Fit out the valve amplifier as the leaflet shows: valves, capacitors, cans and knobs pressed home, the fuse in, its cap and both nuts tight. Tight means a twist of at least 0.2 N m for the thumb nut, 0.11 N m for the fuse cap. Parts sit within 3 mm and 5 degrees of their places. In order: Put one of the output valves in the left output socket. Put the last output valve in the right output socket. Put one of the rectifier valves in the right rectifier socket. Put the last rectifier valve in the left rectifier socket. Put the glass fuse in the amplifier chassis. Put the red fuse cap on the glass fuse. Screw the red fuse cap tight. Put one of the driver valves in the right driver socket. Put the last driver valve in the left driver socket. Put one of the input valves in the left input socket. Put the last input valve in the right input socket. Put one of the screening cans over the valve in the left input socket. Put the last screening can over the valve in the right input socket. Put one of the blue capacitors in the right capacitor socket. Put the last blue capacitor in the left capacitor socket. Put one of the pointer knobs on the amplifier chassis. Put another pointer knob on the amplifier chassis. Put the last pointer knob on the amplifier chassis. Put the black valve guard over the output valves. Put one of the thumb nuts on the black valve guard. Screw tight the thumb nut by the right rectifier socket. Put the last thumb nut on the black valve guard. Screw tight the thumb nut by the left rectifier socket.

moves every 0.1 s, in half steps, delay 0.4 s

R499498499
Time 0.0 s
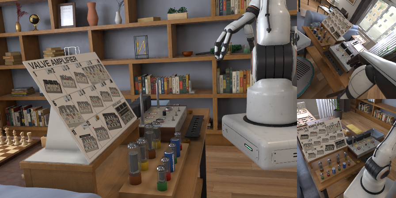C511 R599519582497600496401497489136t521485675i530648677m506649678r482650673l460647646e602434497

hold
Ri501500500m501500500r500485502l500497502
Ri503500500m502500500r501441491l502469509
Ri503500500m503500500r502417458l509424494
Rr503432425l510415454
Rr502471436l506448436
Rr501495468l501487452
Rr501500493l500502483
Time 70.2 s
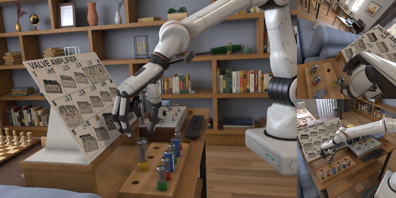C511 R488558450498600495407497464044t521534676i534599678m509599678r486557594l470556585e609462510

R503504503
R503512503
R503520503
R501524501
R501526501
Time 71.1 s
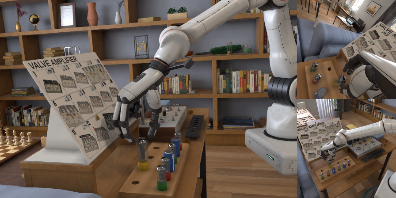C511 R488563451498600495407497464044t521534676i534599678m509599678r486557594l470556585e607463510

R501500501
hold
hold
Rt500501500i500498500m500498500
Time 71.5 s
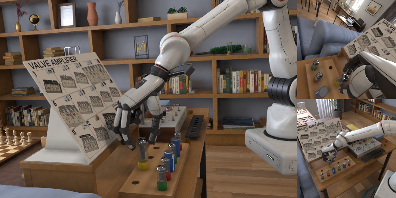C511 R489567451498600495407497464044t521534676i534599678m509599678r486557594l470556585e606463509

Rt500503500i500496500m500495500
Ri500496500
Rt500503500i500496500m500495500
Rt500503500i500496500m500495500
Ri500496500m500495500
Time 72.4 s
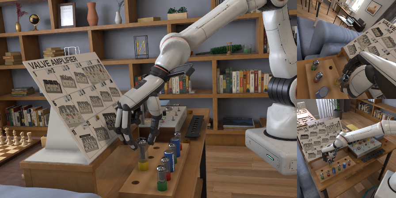C511 R489568451498600495407497464033t522538676i534593678m509592678r486557594l470556585e606463509

Rt501511498i499497499m500495498r500501498l500500499
Rt502522495i499494497m500490496r500500496l501500496
Rt501514497i499496498m500494498r500500496
Rt501516496i499492498m499492497r500500496l501501496
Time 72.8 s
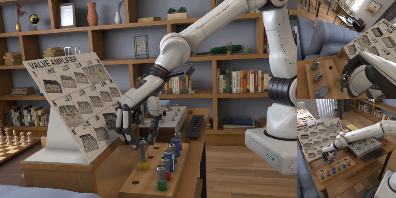C511 R489567451498600495407497464029t521538676i534588678m509588678r486557594l470556585e606463509

R502494504t501519495i498491498m499490496r500500496l501501496
R502490504r500500496
R501484501t501520495i499490497m500489496r500501496l500501497
R501480501r500501496l500501497
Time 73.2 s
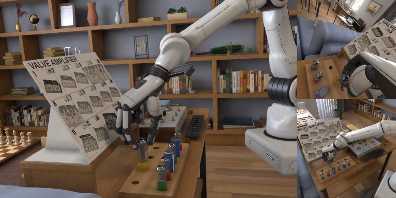C511 R489568451498600495407497464026t522541676i534589677m509587678r486557590l470556581e606463509

R501466501
R503452503r499501496l500501497
R505432515500502500500t501521494i498490497
R510422534500506500500t501520494r499502498
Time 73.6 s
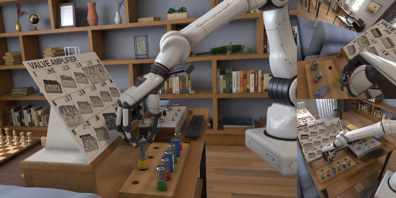C511 R489566451498600495407497464025t522542676i533588678m508587678r486557585l470557577e607463509

R517438561500512500500t501523493i498489496m499488495r500502499l500501499
R524464587501516499500t502526492i498487496m499486494r500502499
R524482595501518499500t502529491i497486496m499485494r500502499
R526486596501520499500
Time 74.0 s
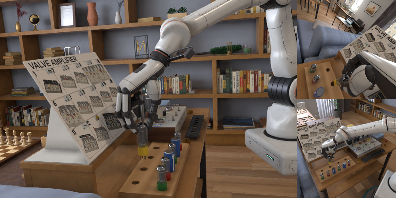C511 R489556452498600495406497465025t522542676i534588678m509587678r486558581l469559573e610462511

R526488599501520499500
R526486599501520499500i498486495
R525486601501520499500
R523488599504518498500
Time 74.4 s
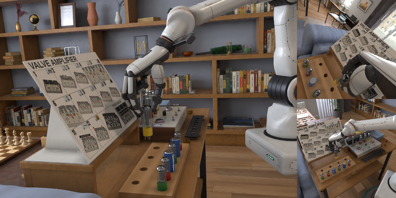C511 R494546471497600495403496477024t522542676i534588678m508587678r486561580l469560572e621460517

R523488599504518498500
R520490600501520499500
R520492600501522499500
R517494600504524498500
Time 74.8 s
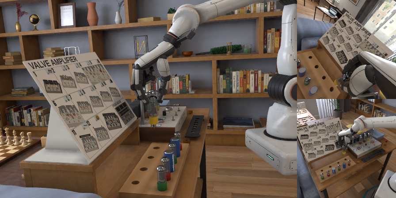C511 R499543493496600495400496492024t522542676i534587678m508587678r486561580l469560572e633460520

R513492601504528498500
R509496600504530498500
R496498599504528498500
R479500594503526500500
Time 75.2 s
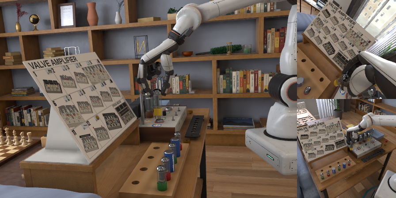C511 R503541515496600495400496508024t522542676i534587678m508587678r486561580l469560572e640460519

R450504582503518500500
R432512560504508498500
R442534537
R467552519
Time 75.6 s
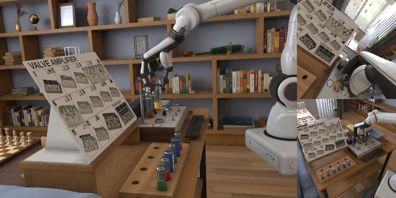C511 R503540537495600496404497529024t522542676i534587678m508587678r486561580l469560572e641460518

R486550509
R497540503
R500520500
Rt502525492i498488496m500487494
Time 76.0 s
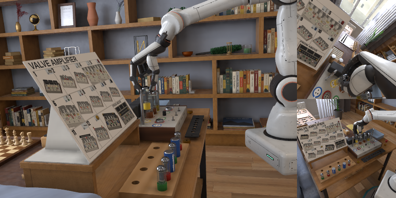C511 R491545548497600497406498534024t522542676i534587678m508587678r486561580l469560572e626460520

Rt501521494i498490497m500489495
Rt501520494i498491497
R501500501m500490496
hold
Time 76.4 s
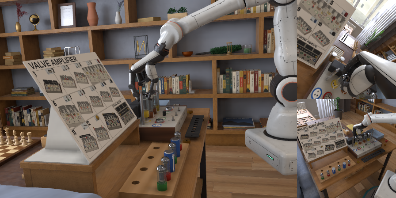C511 R490552549496600498406497534024t522542676i534587678m508587678r486561580l469560572e622460521

R503500500
R504502498
R503506497
R501508499
R500508500
R501506501
